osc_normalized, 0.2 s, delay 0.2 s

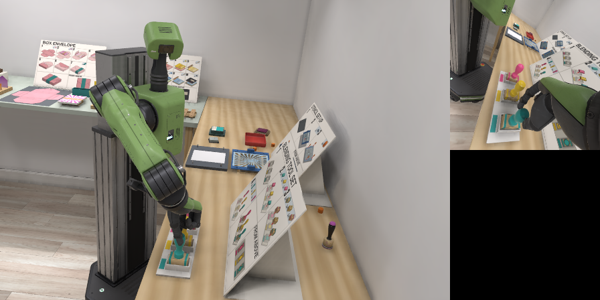R 493 -388 99, 1 -4 -100, -9 99 -4, 5, tips 2 31 124, 28 59 125, 7 44 72, -10 41 64. Base. Camera 990 -1017 675, -49 78 -39, 82 56 10

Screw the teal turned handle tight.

[0.000, 0.000, 0.000, 0.000, 0.000, 0.000, 0.77, -0.049, -0.046, 0.003, 0.028, 0.050, 0.010, 0.000, 0.000, 0.000, 0.000, 0.000, 0.000, 0.000, 0.000, 0.000]
